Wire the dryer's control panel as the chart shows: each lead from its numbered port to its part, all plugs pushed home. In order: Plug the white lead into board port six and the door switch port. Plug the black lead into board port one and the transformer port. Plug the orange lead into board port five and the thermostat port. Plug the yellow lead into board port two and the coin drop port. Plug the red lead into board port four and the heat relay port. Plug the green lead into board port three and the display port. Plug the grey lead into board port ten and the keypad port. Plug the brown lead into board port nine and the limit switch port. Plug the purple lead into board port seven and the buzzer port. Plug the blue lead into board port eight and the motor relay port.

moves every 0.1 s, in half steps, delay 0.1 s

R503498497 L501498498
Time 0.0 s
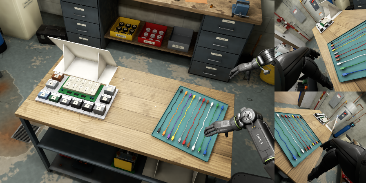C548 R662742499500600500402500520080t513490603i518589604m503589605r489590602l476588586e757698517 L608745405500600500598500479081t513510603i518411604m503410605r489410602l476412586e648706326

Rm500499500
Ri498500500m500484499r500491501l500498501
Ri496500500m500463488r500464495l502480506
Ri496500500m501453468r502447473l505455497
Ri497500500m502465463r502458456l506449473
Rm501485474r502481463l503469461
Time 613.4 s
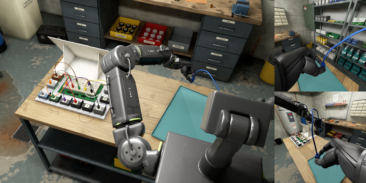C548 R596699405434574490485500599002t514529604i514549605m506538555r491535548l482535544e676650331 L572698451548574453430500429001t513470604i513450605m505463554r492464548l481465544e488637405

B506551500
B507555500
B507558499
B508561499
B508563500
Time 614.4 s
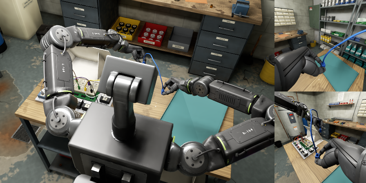C548 R537699431434574490485500599002t513529604i514550605m506538555r491535548l482535544e617650356 L513698477548574453430500429001t512470604i513450605m506463554r492464548l481465544e429637432

B509568499
B508567499
B508567499
B508565499
B508563500
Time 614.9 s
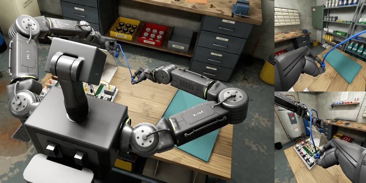C548 R502699446434574490485500599002t513529604i514550605m506538555r491535548l482535544e582650371 L479698492547574453429500429001t512470604i513450605m506463554r492464548l481465544e395637447

B508561500
B507558499
Rt501506499 B507555499
B506552500
B506549500
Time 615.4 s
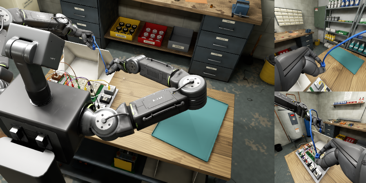C548 R472699460434574490486500599002t513529604i514550605m506538555r491535548l482535544e552650385 L449698506547574452429500429001t512470604i513450605m506463554r492464548l481465544e365637461

B506545500
B505540500
B504535499
B504531499
B503526500
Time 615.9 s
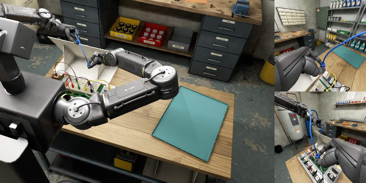C548 R450699469434574490486500599002t513529605i514550605m506538555r491535548l482535544e531650394 L427698516548574452429500429001t512470604i513450605m506463554r492464548l481465544e343637470

B502521500
B502516500
B502511500
B501506500
hold
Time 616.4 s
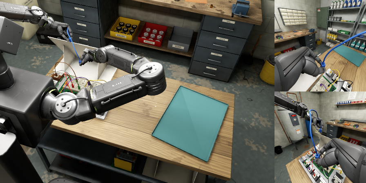C548 R441699474434574490486500599002t513529605i514550605m506538555r491535548l482535544e521650399 L417698520547574452429500429001t512470604i513450605m506463554r492464548l481465544e333637475

hold
hold
hold
Rt501507498i500495499
hold
